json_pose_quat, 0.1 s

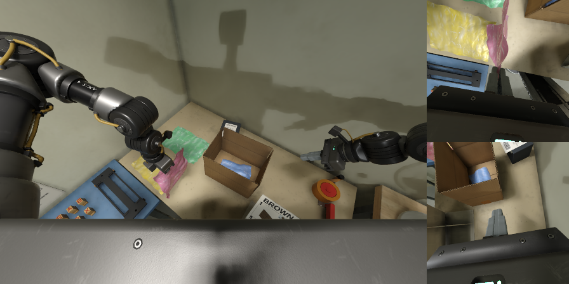R 389 -365 278, 29 50 -82, 87 -50 0, 0. L 352 194 245, 0 0 -100, -59 -81 0, 4. Base. Head 0 56. Camera 122 -1 783, 56 0 -83, 0 -100 0
{"right": {"position": [0.389, -0.365, 0.278], "rotation": [0.151, -0.826, -0.476, -0.262], "gripper": 0.000}, "left": {"position": [0.352, 0.194, 0.245], "rotation": [0.002, -0.951, 0.311, 0.000], "gripper": 0.004}, "base": [0.000, 0.000, 0.000], "head": [0.001, 0.977]}

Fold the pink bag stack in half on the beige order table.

{"right": {"position": [0.388, -0.364, 0.278]}, "left": {"position": [0.328, 0.165, 0.215], "rotation": [-0.006, -0.951, 0.310, 0.001], "gripper": 0.005}, "head": [0.004, 0.978]}
